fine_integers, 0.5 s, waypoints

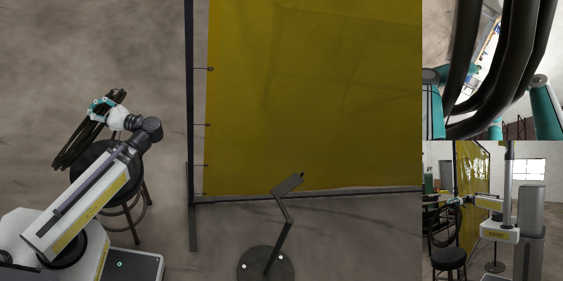R 520 26 1025, 26 96 -12, 3 11 99, 21, tips 0 -34 141, 6 9 137, -6 10 138. Camera -366 -501 2379, 52 6 -85, 16 -99 3
51963,2639,102504,2940,22047,19613,2148,0,-3384,14101,595,921,13720,-626,955,13822

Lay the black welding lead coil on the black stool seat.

51881,2677,93114,2813,21315,20299,601,0,-1437,13790,-231,-36,13165,329,-186,13063
